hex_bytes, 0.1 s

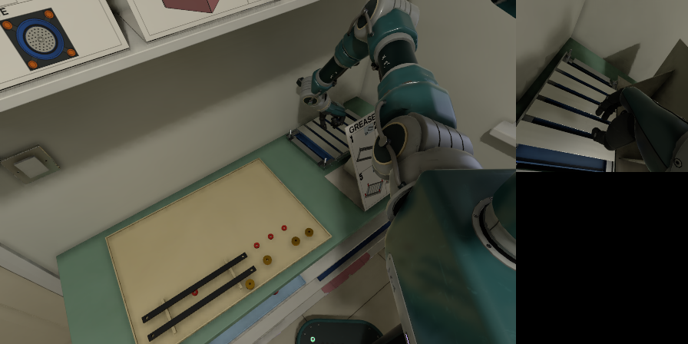R 226 700 817, 0 100 0, 92 0 38, 22, tips 16 29 124, 24 67 126, 6 66 125, -10 40 65, -21 39 59. Base. Camera 1649, -5 76 65, 100 7 0

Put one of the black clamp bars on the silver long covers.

78B7237F77FE7F2895B958008008008008008008008008008008008007F2803804800800800
